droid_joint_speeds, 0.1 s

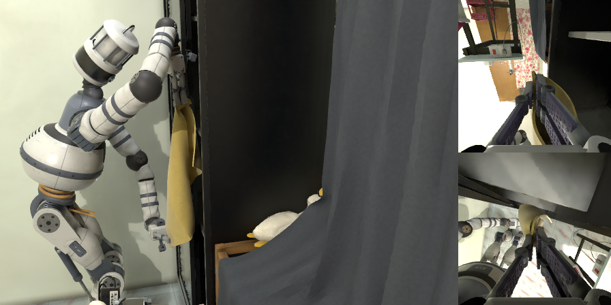R joints 154 40 101 98 -58 -116 -127, 345 -177 1084, 14 0 -99, 25 -97 3, 4. L joints 62 -7 33 40 -101 74 -2, 289 -159 563, 18 -97 17, 98 18 0, 3. Torso joints 378. Camera 113 -1760 1406, 23 92 -31, 97 -25 -1

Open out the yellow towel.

[-0.11, 0.17, -0.03, 0.29, -0.04, 0.13, 0.05, 1.00, 0.62, 0.75, 0.20, 1.51, -0.23, -0.40, -0.73, 1.00, 0.000]
